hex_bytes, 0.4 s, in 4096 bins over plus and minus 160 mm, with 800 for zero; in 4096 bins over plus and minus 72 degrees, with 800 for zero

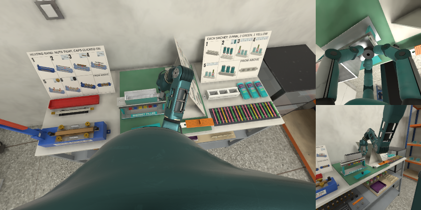R 31 659 415, -11 99 -1, 59 5 -80, 23, tips 0 -20 152, 18 10 152, -16 9 151. Base. Head -7 62. Camera 824, 0 88 47, 100 0 0

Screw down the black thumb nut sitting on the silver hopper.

80E7F78037E87FB71BFAD80091E77369F73071F95B73671C800800800800800
